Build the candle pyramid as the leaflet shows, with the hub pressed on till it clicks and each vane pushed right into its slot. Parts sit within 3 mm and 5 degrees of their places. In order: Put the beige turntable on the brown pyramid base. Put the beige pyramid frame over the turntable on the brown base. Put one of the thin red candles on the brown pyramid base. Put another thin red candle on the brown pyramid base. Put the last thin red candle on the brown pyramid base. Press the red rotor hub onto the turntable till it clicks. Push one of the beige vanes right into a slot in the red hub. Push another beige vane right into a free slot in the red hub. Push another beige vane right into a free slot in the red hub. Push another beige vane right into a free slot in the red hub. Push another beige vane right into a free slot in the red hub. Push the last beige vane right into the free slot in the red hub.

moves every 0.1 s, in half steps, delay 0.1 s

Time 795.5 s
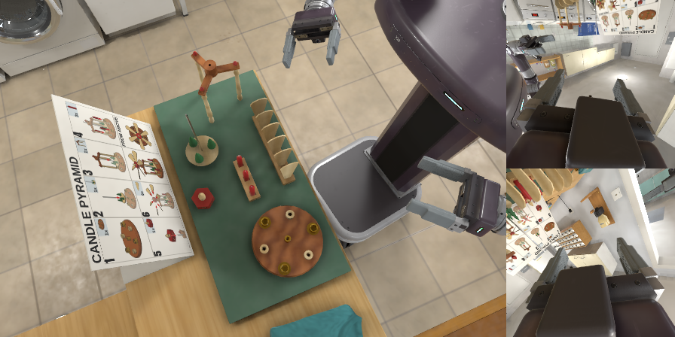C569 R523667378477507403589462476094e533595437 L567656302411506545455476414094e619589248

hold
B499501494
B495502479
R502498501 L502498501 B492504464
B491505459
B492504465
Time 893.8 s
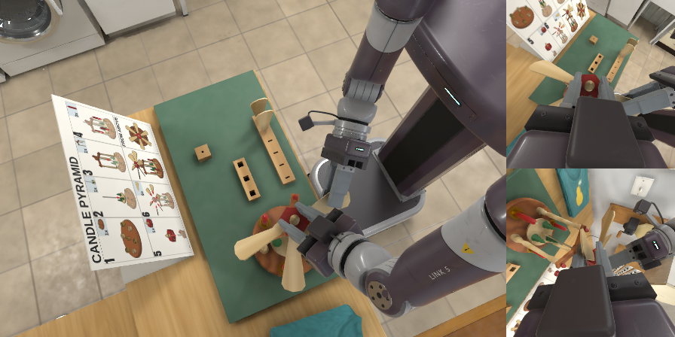C569 R529664295475545415526418449020e551570356 L510662288444564553568499573034e570564280

R506474558490516486500 L502498501500466500500
R495478563485532472500 L500498500500466500500
R478484573482546460500 L498498499498466499500
R464492582479556453500e486492520 L498498499498466499500
R455502591479560451500e479498519 L500498500500464500500
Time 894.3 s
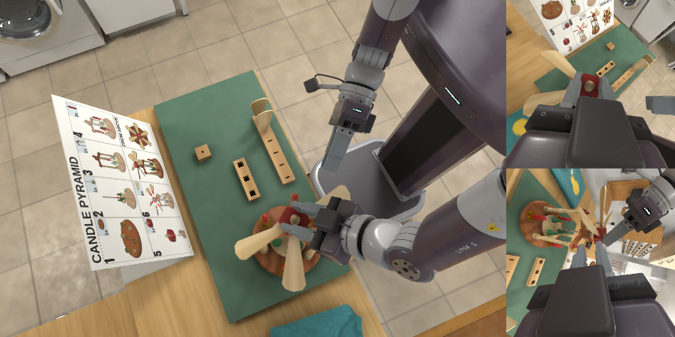C569 R527659311463543418493410457020e551566361 L510662287432565534544499590034e572561284

R449512596479560451500e471504521 L500498500500464500500
R449522599476562451500 L500498500500466500500
R452530599475562453500 L500498500500466500500
R456538601474562454500 L501500498500466500500
R459546599472562456500 L501498498498466499500
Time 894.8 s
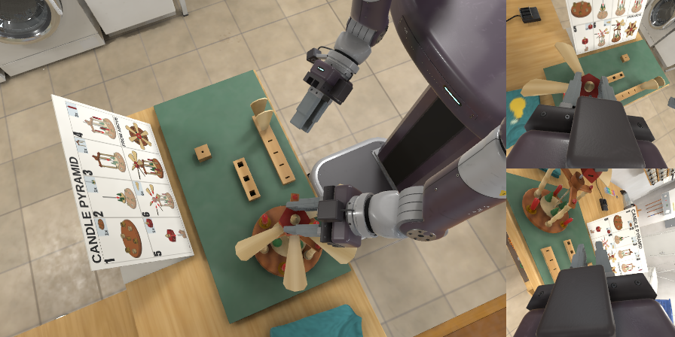C569 R514665337442549434438422497020e543568368 L510662287425565510513499599034e573559292

R466556593468562458500 L503498500498464499500
R470564587465564460500 L503498500500466500500
R479572578462564463500 L501498498500472500500
R486578568463562466500 L501500498500480500500
R494580557463560469500 L503498500500490500500
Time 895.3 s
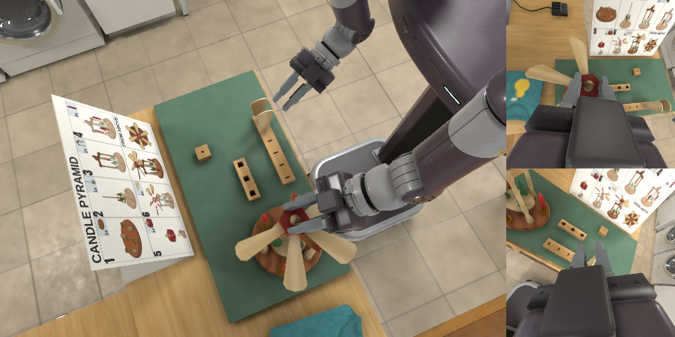C569 R505684361430555456431463562020e528587377 L510662286426566487482500598034e572558301

R499580543464558472500
R500572527467550477500
R500562514474540481500
R497548505480530486500
R494534498487520491500
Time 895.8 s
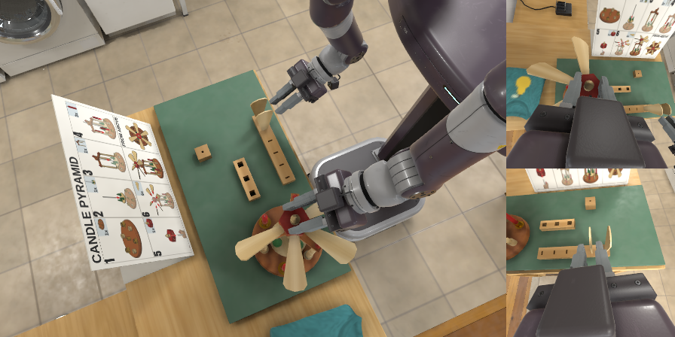C569 R504702368426559468458495590020e527602374 L510662286426566486481500598034e572558302

R496518499493510495500
hold
hold
hold
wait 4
L503498500
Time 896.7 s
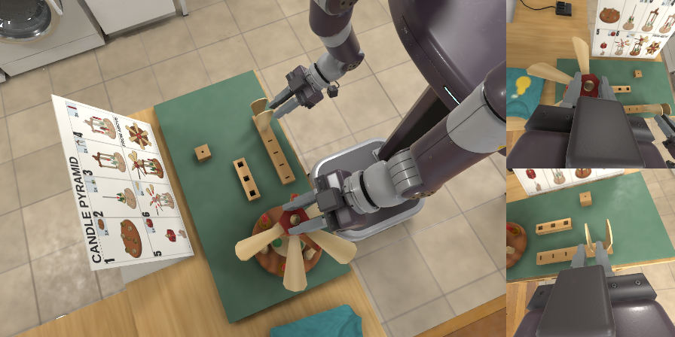C569 R503705367426560471463500593020e528606372 L510662286426566486481500598034e572558302

hold
hold
hold
R492510494
R481520489498500499500 L501498498
R475524487
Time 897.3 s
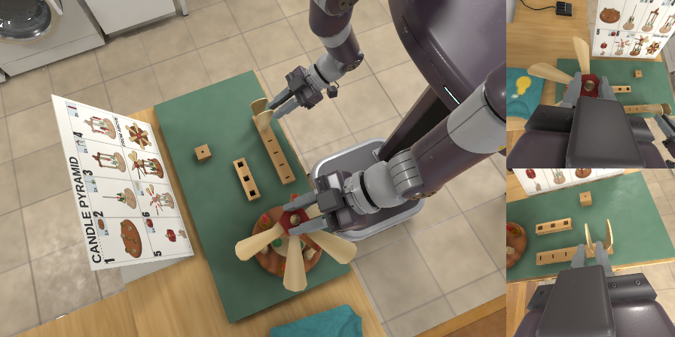C569 R502706367426560471463500593020e528606372 L510662286426566486481500598034e573558302

R474522489
R477518491
R482514494 L503498502
R488510496
R495504497
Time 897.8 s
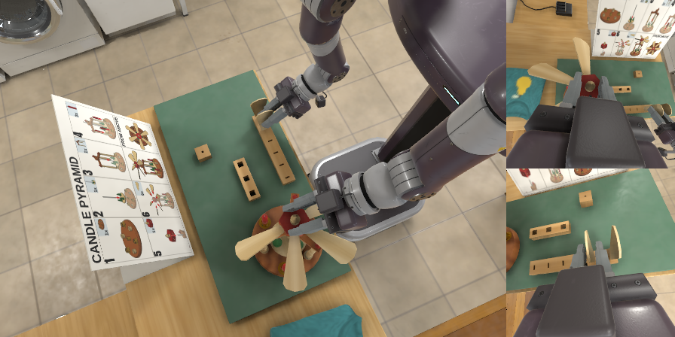C569 R495712364426560470463501593020e526611373 L510662285426566486481500598034e573558301

hold
R502500501
R502500501500500500479 L502498501499500502466
hold
hold
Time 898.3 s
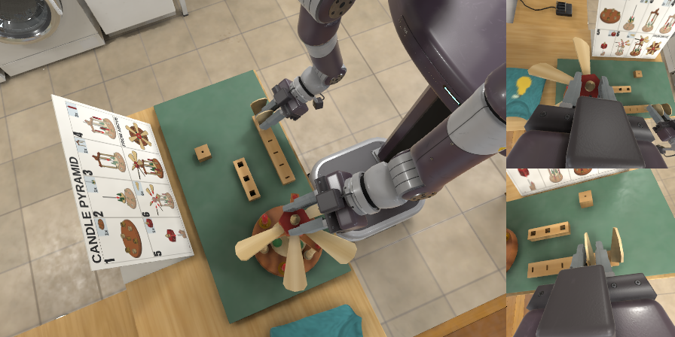C569 R494713363426560470463501593020e525611373 L510662285426565486481500598017e572558301

hold
hold
hold
hold
hold
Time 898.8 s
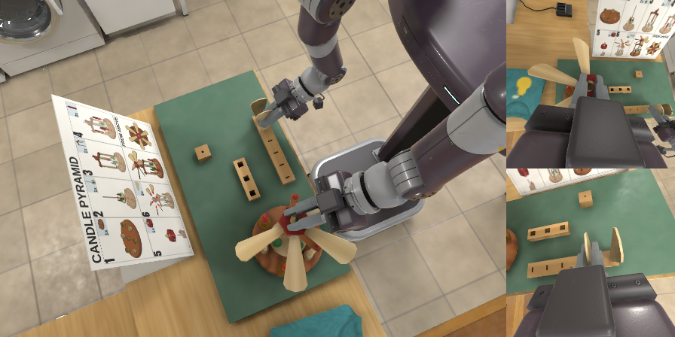C569 R494713363426560470463501593006e525611373 L510662285426565486481500598017e572558301

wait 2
R502484501 L502498501500506500500
R502468501 L500498503500516500500
R502456501 L500498503500526500500
R502450497503496502500 L502498504500532500500
R511448481513482509500 L502498504500534500500
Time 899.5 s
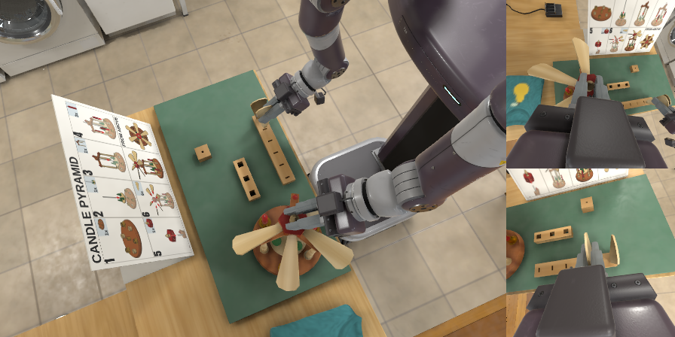C569 R494706363426561470463501593006e525605373 L509662286425565497495500600017e573558298

R522448459523468519500 L503498502500534500500
R532446442533454526500 L503498502500536500500
R540444430540446531500 L503498502500536500500
R544444424541442532500 L502498504500534500500
R544448424540438533500 L504498505499534502500
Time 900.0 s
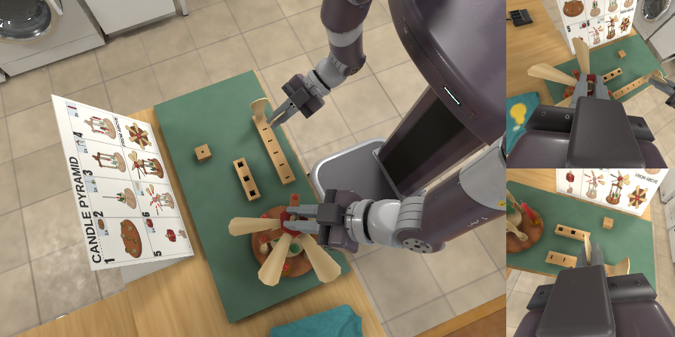C569 R502692349428556459436466569006e533594365 L510662287428565522528499596016e573559289

R540454426540436533500 L503498507499536502500
R540458430539438535500 L501498506500536500500
R539464432535438537500 L501498506500534500500
R537468433531436539500 L504498505500534500500
R537470433527436541500 L503498507499536502500
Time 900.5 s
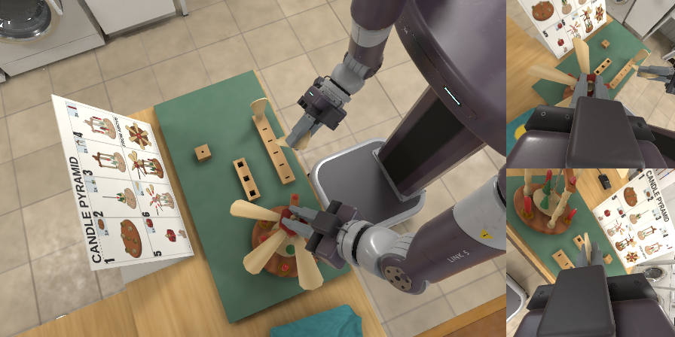C569 R513681330439552440431428508006e544583358 L510662288439565545558499581016e571562282

R541470431525438545500 L503500507499534502500
R544470428521438547500 L504498505500526500500
R547470423520438548500 L505500503500518500500
R547472423518442547500 L502500504500510500500
R546472425515446545500
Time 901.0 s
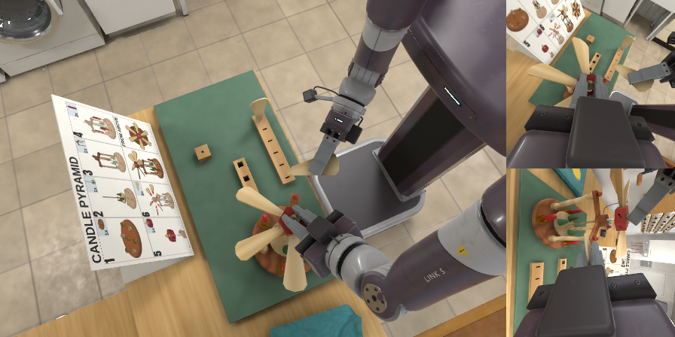C569 R524673310457545422477411461006e549579355 L510662288451564559576499564016e568566278

R539474435514454539500
R530476443511462533500
R518482457510470524500
R510486468507480517500
R503492485506490509500
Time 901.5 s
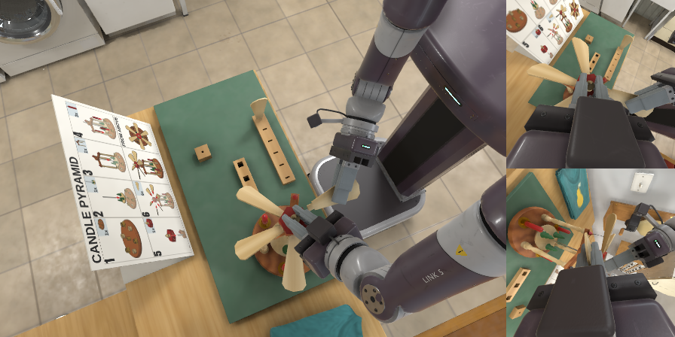C569 R532667294473544414521416450006e553574353 L510662288452564559577499564016e568566278

hold
R500498503
hold
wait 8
R498500503499498502500
R493500503499496502500
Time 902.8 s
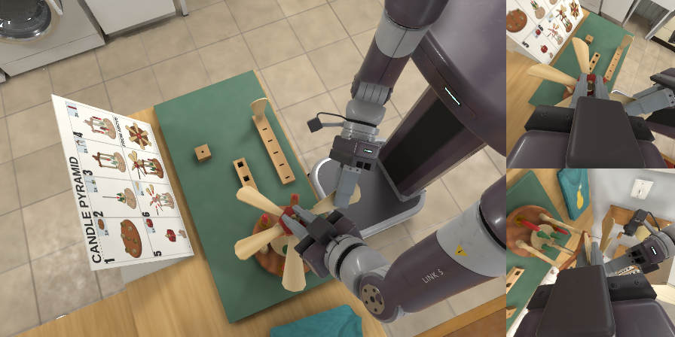C569 R532667292474545415525417449006e554573353 L510662288452564559577499564016e568566278

R492498501499496502500
R494498501
R497498500
R497498500
R496498499
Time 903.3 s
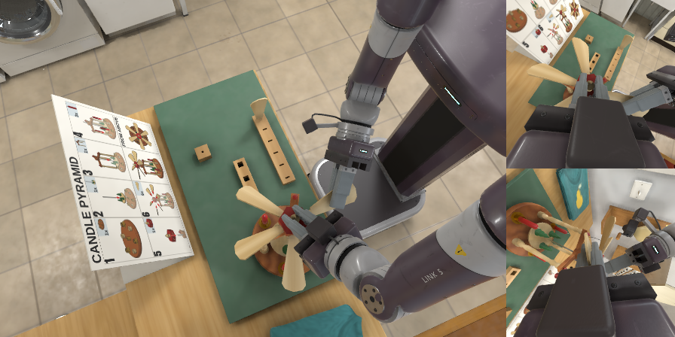C569 R531667292475544414527417450006e552574353 L510662288452564559577499564016e568566278

R494498498
R491498499
R491498499
R492498497
R494498498
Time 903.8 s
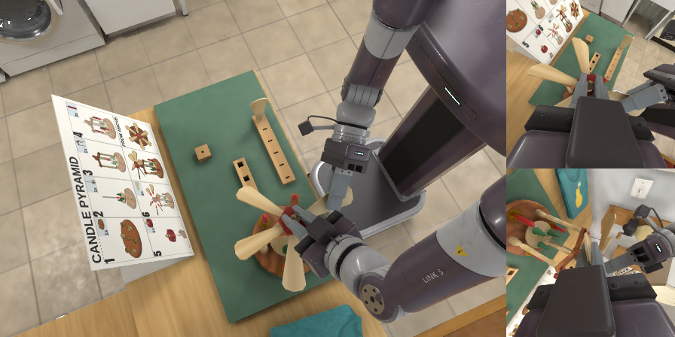C569 R528667291475544414527417450006e550575353 L510662288452564559577499564016e568566278

R497498500
hold
hold
R499498502500500500514 L502500504500500500518
hold
hold
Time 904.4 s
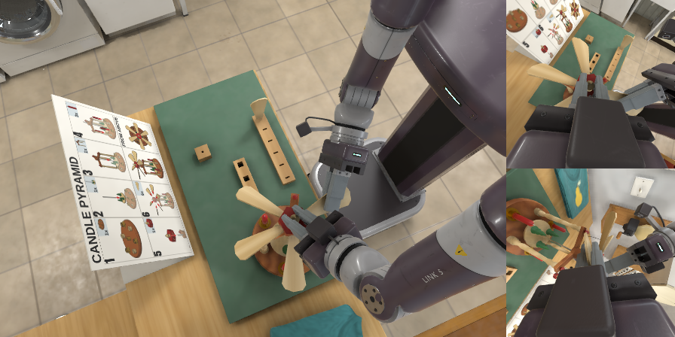C569 R527667290475544414527418450019e550575354 L510662288452564559577499564021e568567278

hold
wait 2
R506490516 L500498503498492499500
R510484531 L499498502498484499500
R512478543 L500498503500476500500
R513474551498504499500 L499498502499468502500
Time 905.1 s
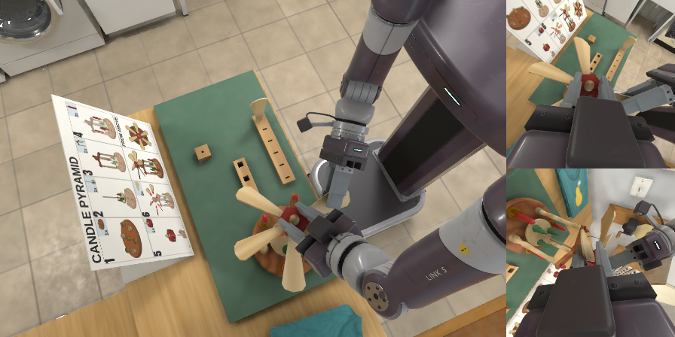C569 R528666293475544414527418450020e550573355 L510662288449565556573499568034e569565279

R511474557491516489500e503480517 L500498500499464502500
R502478563486530475500e504486512 L500498500500464500500
R490490574485542465500e501494513 L498498499500466500500
R475500583483552458500e498498513 L498498499498466499500
R464510589482556456500e485504514 L500498500498464499500
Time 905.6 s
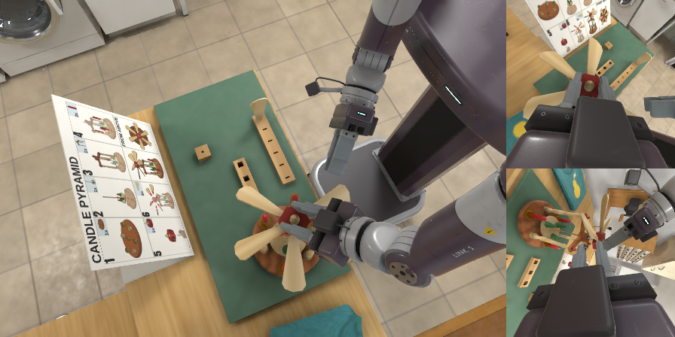C569 R529660309465542416503411454020e551567360 L510662288433565537548499588034e571561283

R457518592482558453500 L502498501500464500500
R454524592480556452500 L500498500500466500500
R451528593478556452500 L498498499498466499500
R452534591476556454500 L501500498498464499500
R454538590472556456500 L501498498500464500500
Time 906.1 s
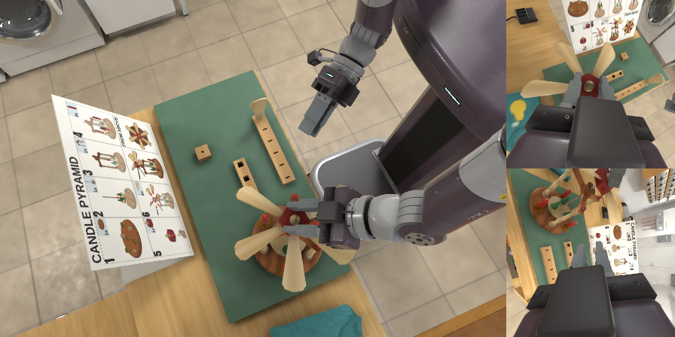C569 R516666336445549433441420489020e540571369 L509662287425566510513500599034e573558294

R458542588470556456500 L501498498500464500500
R461544585467556460500 L501498498500466500500
R468550583468556462500 L503498500499472502500
R473554579467556464500 L503498500499480502500
R480560574464558467500 L503498500498490499500
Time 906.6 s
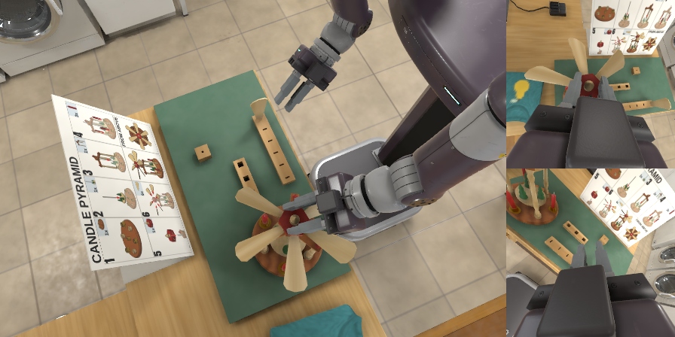C569 R505679359435555448424453545020e526583383 L510662286425565488483500599034e573558302

R486564568465558470500
R492566560467556474500 L501500498500498500500
R494568550470552476500
R495564535476544483500
R495556521482532487500 L502498501
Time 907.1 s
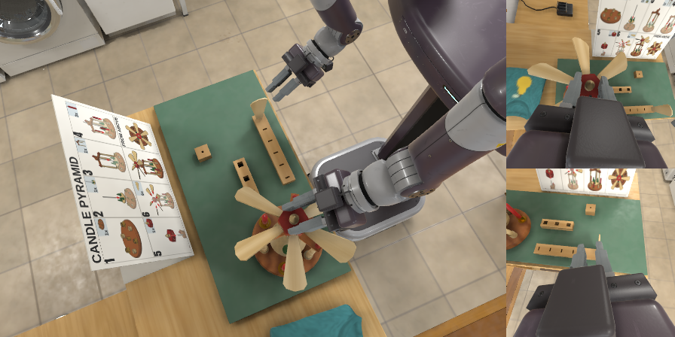C569 R502696374428558463448490585020e521598389 L510662286426566485480501598034e572558302

R491542509491520491500
R487528501496510495500
R494512498498504499500
R500502500
hold
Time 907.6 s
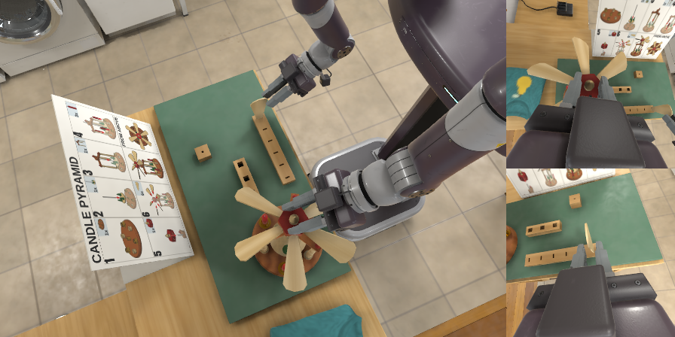C569 R499706377426560470463502593020e520607387 L509662286426566485480501598034e572558302

hold
hold
hold
hold
R501498498
hold
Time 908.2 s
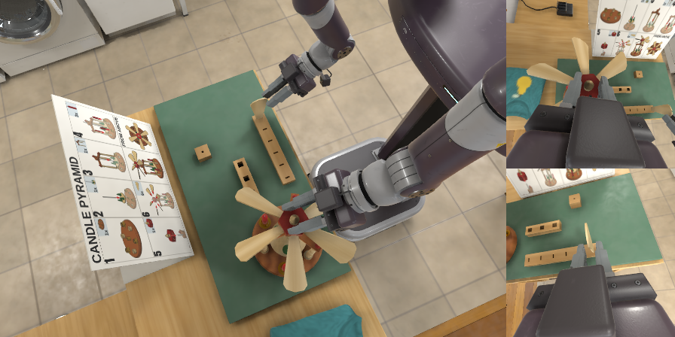C569 R499706377426560470463501593020e520607387 L509662286426566485480501598034e572558302

hold
R503498500
hold
R500500500
R492506497 L503500500
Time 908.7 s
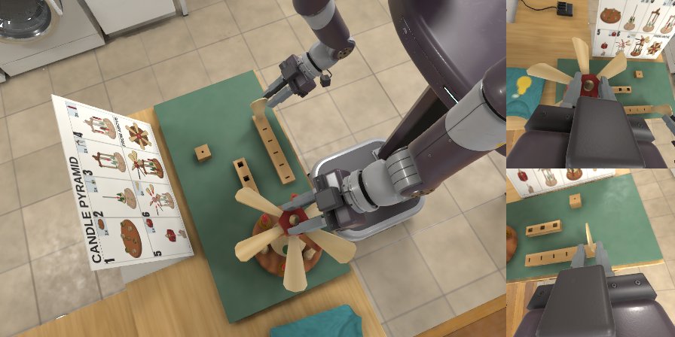C569 R499706376426560470463501593020e520607386 L510662286426566485480501598034e572558302

R483514493501502498500 L502500497502502501500
R476520488
R474522489
R475518490
R483514493
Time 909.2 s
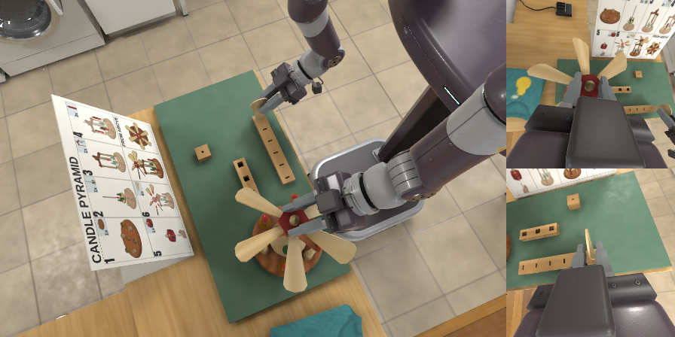C569 R493711374426560471464501593020e520609385 L510662285426566486481500598034e573558301

R489508495 L503498502
R496506499
hold
R500498500
R501498498500500500479 L502498501500500500466
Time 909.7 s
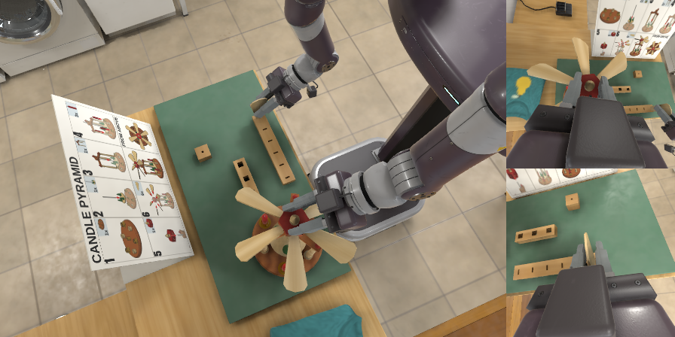C569 R490713373426561471464501593020e519611385 L510662285426566486481500598034e573558302

R503498500
hold
hold
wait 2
R502484501 L502500501500508500500
R502468501 L502500501500516500500
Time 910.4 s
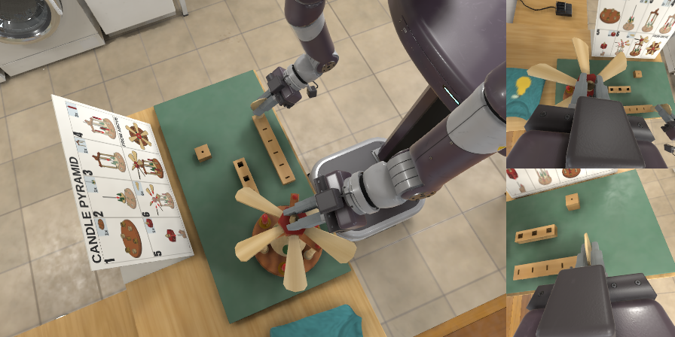C569 R490713373426561471464501593006e519611384 L510662286426566486481500598017e573558302

R503456500 L502500501500524500500
R503450495502498504500 L500500503500532500500
R513448482512484511500 L502500504500536500500
R527450462525466520500 L503500502500536500500
R540450443532452528500 L503500502500536500500
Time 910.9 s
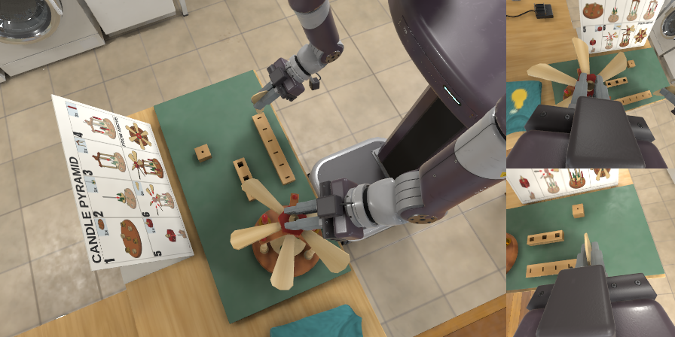C569 R492702371426560469459496591006e521601383 L509662287425566505506499600017e573558295

R553450429537444531500 L503500502500536500500
R557452420538440532500 L503500502500534500500
R559458417540438533500e545474434 L504500505500534500500e496506482
R560462412539438535500 L504500505500536500500
R559466410536438535500 L502500504500536500500
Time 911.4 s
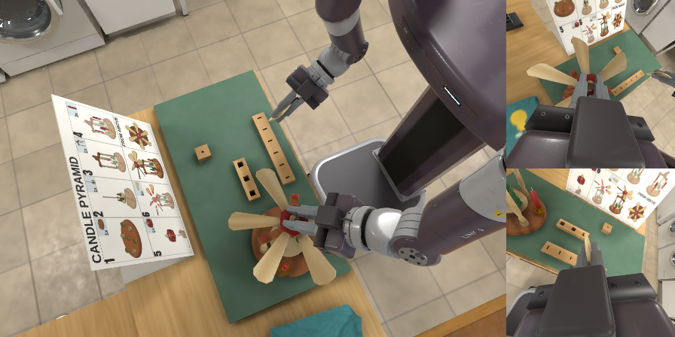C569 R507688350431553450428449547006e534591364 L510662288431565532541499591017e573561285

R558468408535436537500 L504500505500536500500
R558470408534436539500 L504500505500536500500
R556472407530438541500 L503500507500534500500
R553472408529438542500 L503500507500532500500
R553468405526438546500 L504500505499528502500
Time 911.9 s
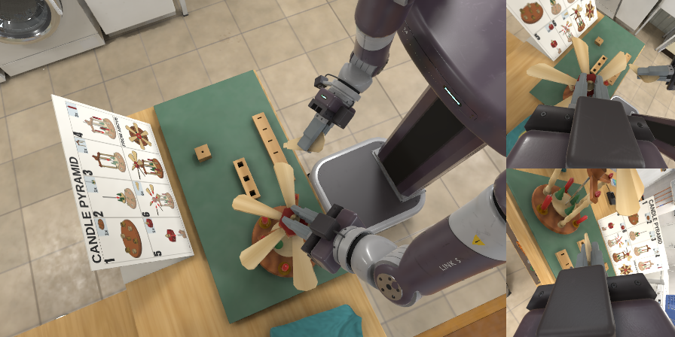C569 R520681327444549433440421491006e546585355 L510662288444565552567498574017e570564280

R549466407524438546500 L502500504500520500500
R544464411518442547500 L502500504500510500500
R533462418514446546500
R523464433511454540500
R513470448508462533500 L499500504
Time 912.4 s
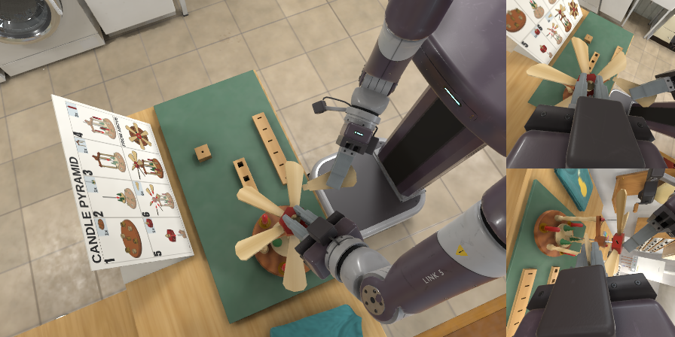C569 R533671300466544417500412453006e555576351 L511662288452564560578499563017e569567278

R499478463509472526500
R493486475508480520500
R494492488505488511500
hold
hold
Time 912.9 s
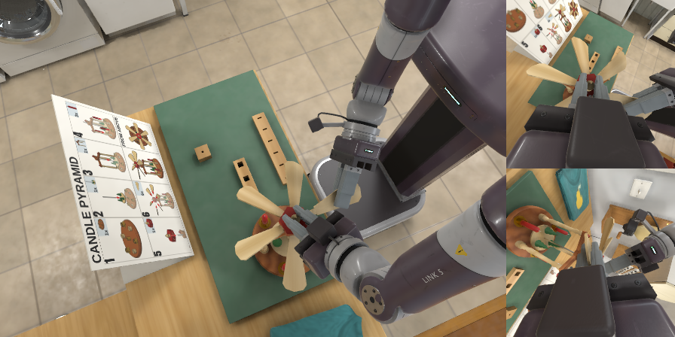C569 R533667292474544414525417450006e553574352 L511662288453565560578498563017e568567278

hold
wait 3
R501498506
hold
hold
hold
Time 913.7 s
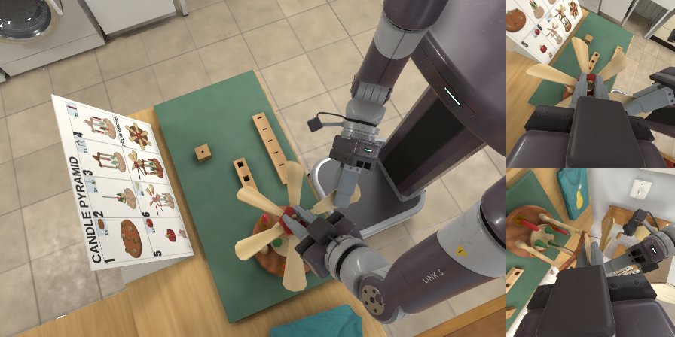C569 R532667292474544414525417450006e553573352 L511662288452564560578498563017e568567278

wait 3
R499500502
R496502499500498503500
R493500500
R496498499
R497498500499500502500
R497498500
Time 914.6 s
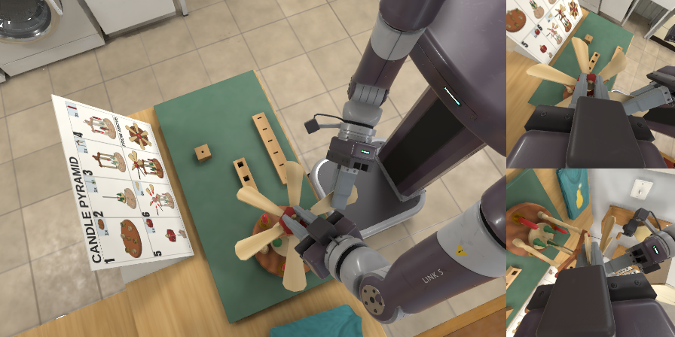C569 R531667292474544414526418450006e552574352 L511662288453565560578498563017e568567278

R496498499
R494498498
R491498499
R490500497
R491500499
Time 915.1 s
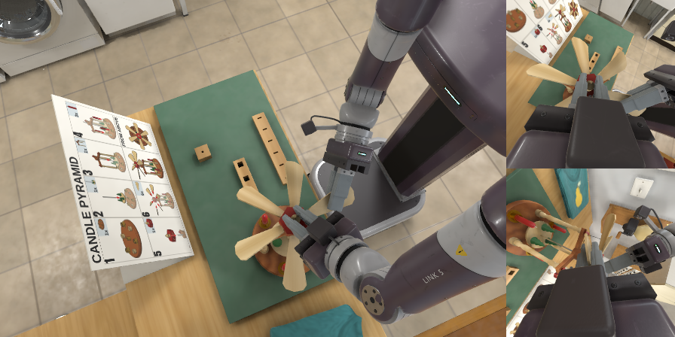C569 R529667291474544414527418450006e551574352 L511662288452564560578499563017e568567278

R494498498
hold
hold
L500498503
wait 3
R500498503500500500514 L502498504500500500517
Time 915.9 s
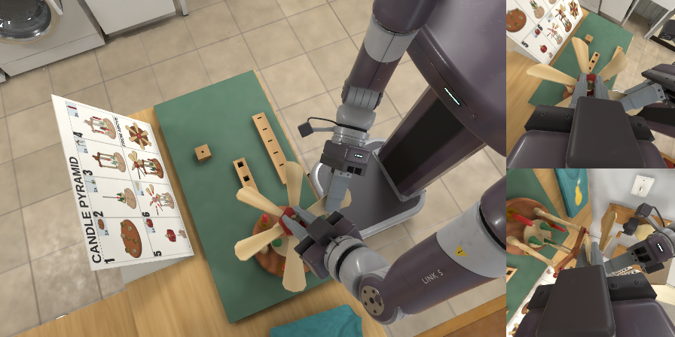C569 R528667290474544414527418450006e550575352 L510662288452564560577498563017e568567278

hold
hold
hold
hold
hold
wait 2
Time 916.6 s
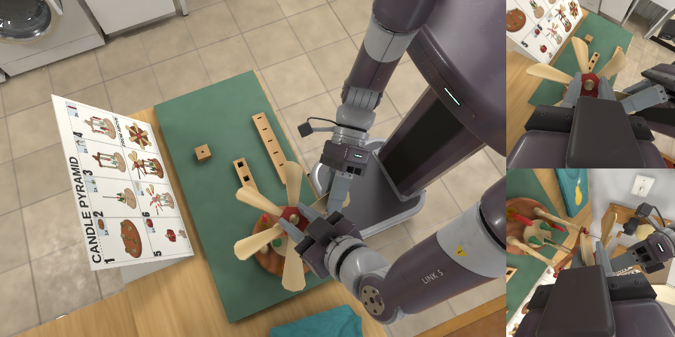C569 R528667290474544414527418450020e550575352 L511662288453564560577498563034e569567278

hold
L501498506
hold
L500498503
hold
L502496501
R505492513 L510486493
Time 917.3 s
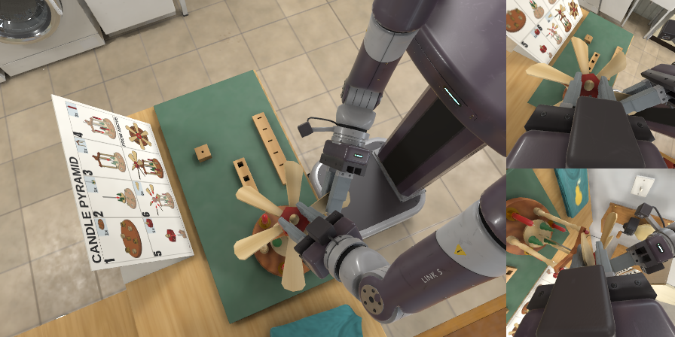C569 R528667290474544414527418450020e550575352 L510662288453564560577498563034e568567278

R509484529 L522472479
R513478544 L528460474
R515472552 L528454474
R502470553 L528450474498502499500
R487474550502502501500 L528448471
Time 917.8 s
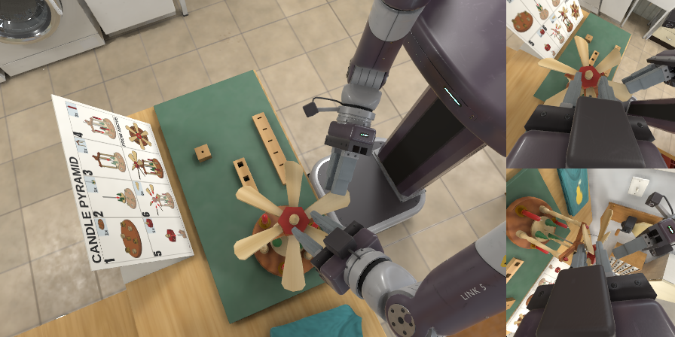C569 R530662300474544414527418450020e551569356 L516653281452564560577498563034e574561277

R486472547 L524452473
R498466545 L521458478500500500500
R516466533 L517466483
R531472519498498499500 L514472488
R528478512 L509484494
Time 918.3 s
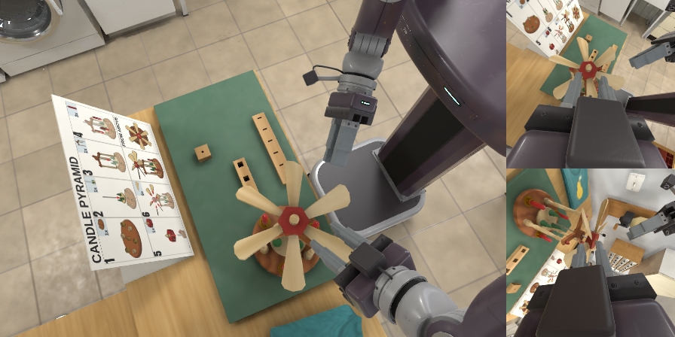C569 R531654310473544415527418449020e550561365 L522642274453565560577499563034e581555277

R519482511498498499500
R510488507 L500498503
R502494504
hold
hold
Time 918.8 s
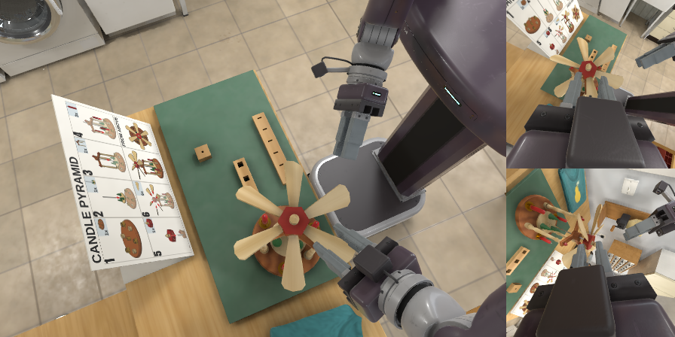C569 R534651312474544414527418450020e553557367 L522641274453565560578498563034e582554277

hold
hold
hold
hold
hold
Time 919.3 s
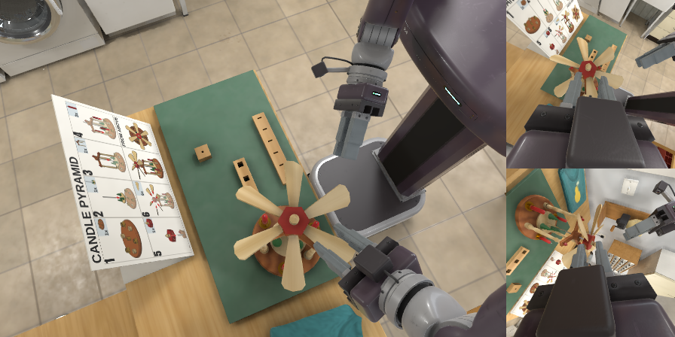C569 R534651312474544414527418450020e553557367 L523641274453565560578498563034e582554277

hold
hold
hold
hold
hold
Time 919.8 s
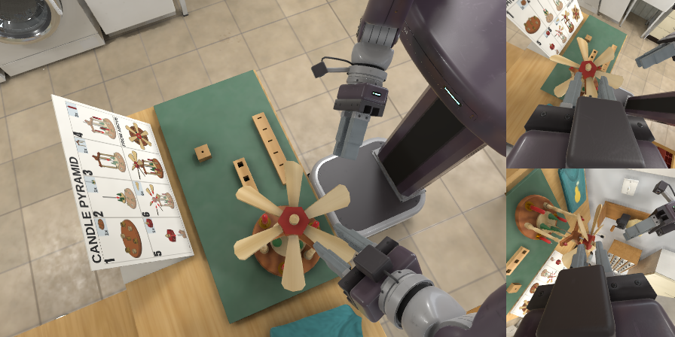C569 R534651312475544414527418450020e553557367 L522641274453565560578498563034e582554277

done
